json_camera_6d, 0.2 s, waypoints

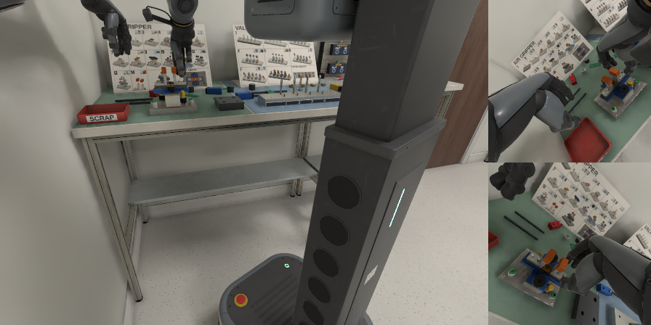R -206 -297 804, -1 88 47, -27 -46 85, 30, tips 17 24 123, 26 71 125, 6 71 125, -13 40 67. L -359 -327 718, -1 88 47, 1 48 -88, 36, tips 17 -21 124, 26 -73 125, 6 -73 125, -13 -40 67. Base. Camera 1104, 1 -88 -48
{"right": {"position": [-0.206, -0.297, 0.804], "rotation": [-0.962, 0.122, -0.245, -0.274, -0.458, 0.846], "gripper": 0.030, "thumb": [0.017, 0.024, 0.123], "index": [0.026, 0.071, 0.125], "middle": [0.006, 0.071, 0.125], "ring": [-0.013, 0.040, 0.067]}, "left": {"position": [-0.359, -0.327, 0.718], "rotation": [1.000, 0.003, 0.008, 0.006, 0.475, -0.880], "gripper": 0.036, "thumb": [0.017, -0.021, 0.124], "index": [0.026, -0.073, 0.125], "middle": [0.006, -0.073, 0.125], "ring": [-0.013, -0.040, 0.067]}, "base": [0.000, 0.000, 0.000]}

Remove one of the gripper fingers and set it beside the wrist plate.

{"right": {"position": [-0.207, -0.277, 0.815], "rotation": [-0.962, 0.120, -0.246, -0.274, -0.459, 0.845], "gripper": 0.031, "thumb": [0.017, 0.023, 0.123], "index": [0.026, 0.071, 0.125], "middle": [0.006, 0.071, 0.125], "ring": [-0.013, 0.040, 0.067]}, "left": {"position": [-0.359, -0.327, 0.718], "rotation": [1.000, 0.002, 0.008, 0.006, 0.475, -0.880], "gripper": 0.036, "thumb": [0.017, -0.021, 0.124], "index": [0.026, -0.072, 0.125], "middle": [0.006, -0.073, 0.125], "ring": [-0.013, -0.040, 0.067]}, "base": [0.000, 0.000, 0.000]}
